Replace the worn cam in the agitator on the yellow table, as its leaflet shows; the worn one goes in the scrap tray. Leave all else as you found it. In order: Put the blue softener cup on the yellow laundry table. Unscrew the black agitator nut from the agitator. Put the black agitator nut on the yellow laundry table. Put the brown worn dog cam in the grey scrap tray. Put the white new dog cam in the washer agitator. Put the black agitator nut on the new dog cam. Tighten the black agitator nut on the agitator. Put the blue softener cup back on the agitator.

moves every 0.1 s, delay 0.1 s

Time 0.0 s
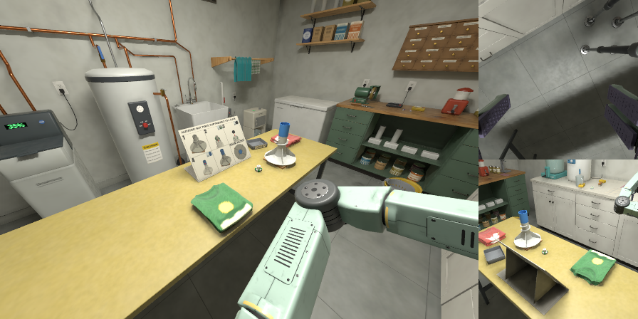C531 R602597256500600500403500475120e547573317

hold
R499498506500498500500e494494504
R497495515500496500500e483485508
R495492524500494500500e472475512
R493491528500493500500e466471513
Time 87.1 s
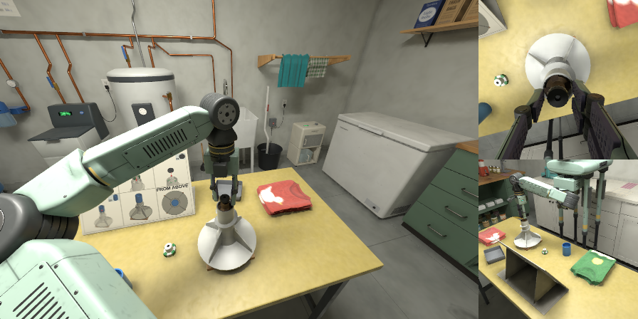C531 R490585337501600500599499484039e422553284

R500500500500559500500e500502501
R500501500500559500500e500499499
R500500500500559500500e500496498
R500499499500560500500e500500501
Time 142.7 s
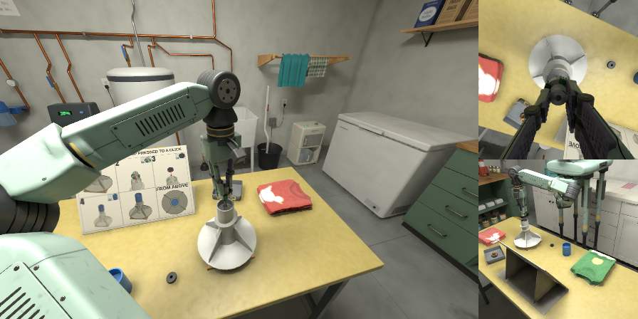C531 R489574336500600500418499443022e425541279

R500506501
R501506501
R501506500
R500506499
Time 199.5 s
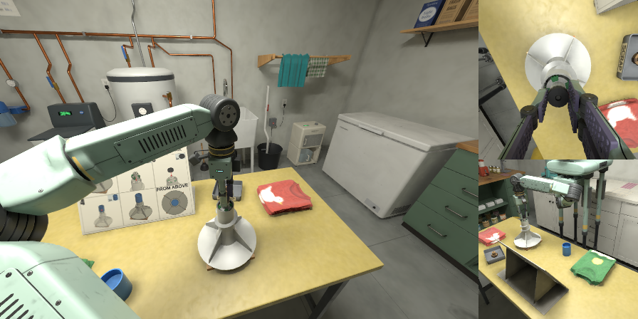C531 R489585337500600501510499599028e423542277

R500500499499541500500
R500500500500547500500
R500500500500549500500e498519513
R500500500500550500500e499511508
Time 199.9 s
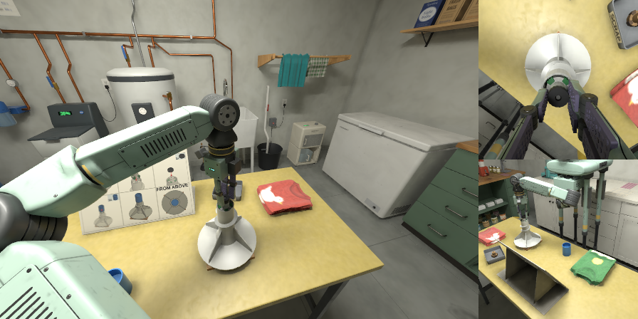C531 R489585337500600501558499581028e421550282

R500500500500550500500e501500501
R500500500500547500500e501499500
R500500500500544500500e501496498
R500500500500539500500
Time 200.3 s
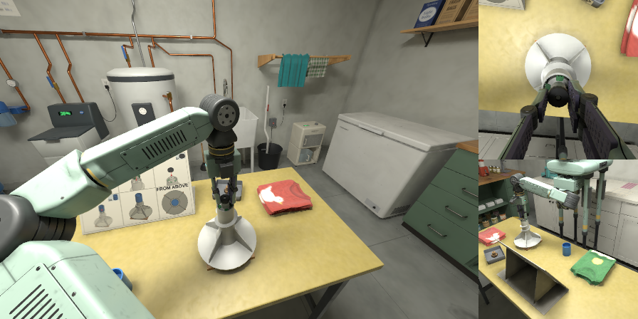C531 R489585336500600500597499526028e421553283

R500500500500533500500e500503503
R501500500500529500500e501497499
R501500499500527500500
R501500499500527500500e501497499
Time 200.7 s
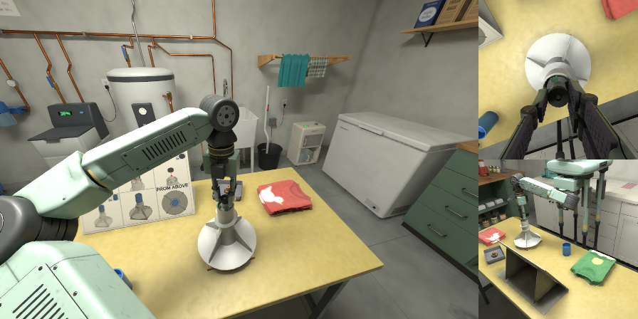C531 R489585336501600500597499477028e421553283

R501500499500527500500e501494498
R501500499500527500500
R501500499500527500500e501504503
R501500499500527500500e502498499
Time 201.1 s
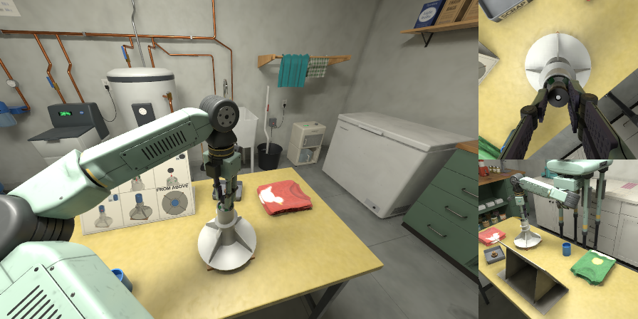C531 R489586336501600500582499443028e421553283

R501500499500527500500
R501500499500527500500e500503504
R501500499500528500500e501499501
R501500499500527500500e501496498
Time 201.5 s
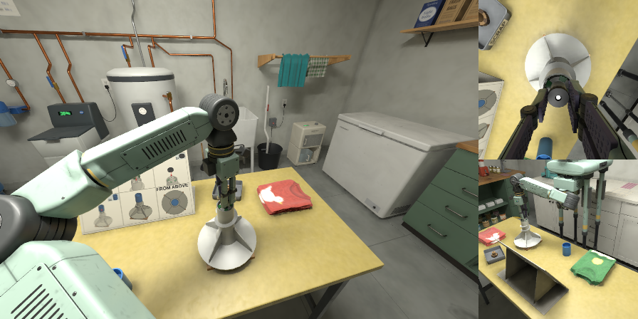C531 R489585336501600500554499416028e421553284

R501500499500527500500
R501500499500527500500e500503502
R501500499500528500500e501497499
R501499499500527500500
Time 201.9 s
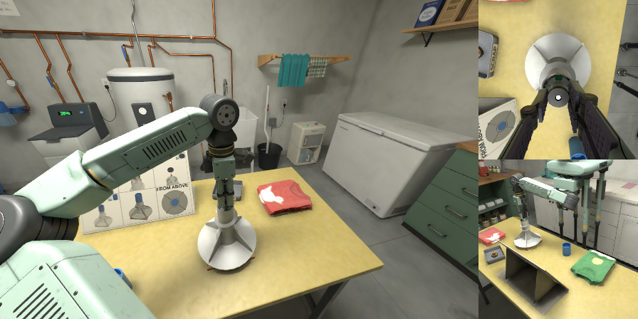C531 R489585336500600500519499402028e421553284

R501499499500527500500e500496498
R501499499500527500500e501495497
R501500499500527500500
R501500499500523500500e499506504
